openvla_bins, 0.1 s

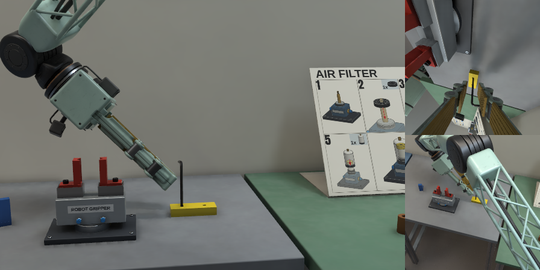R -78 76 940, 71 70 8, -9 -2 100, 30. Camera 336, 0 -98 -20

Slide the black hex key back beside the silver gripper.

132 132 129 124 128 128 43
